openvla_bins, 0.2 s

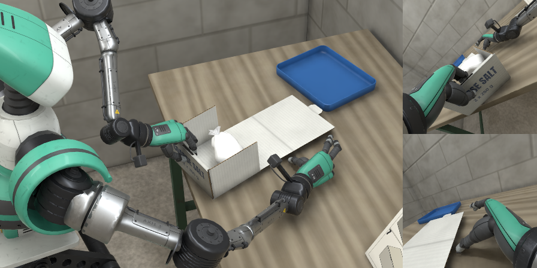R 291 44 1766, 1 -32 95, 88 -44 -15, 96, tips 15 -13 123, 24 106 124, 6 106 125, -10 41 66, -21 39 59. L -36 57 1719, 37 56 74, -85 53 3, 5, tips 16 -36 124, 23 -58 125, 4 -54 124, -11 -45 58, -22 -42 51. Base. Camera 1253, -5 -75 -66

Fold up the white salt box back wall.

128 128 128 128 128 128 255 128 128 128 128 128 128 128 128 128 128 128 128 128 128 128 127 129 128 128 128 128 0 128 128 128 128 128 128 128 128 128 128 128 128 128 128 128 128 128 128
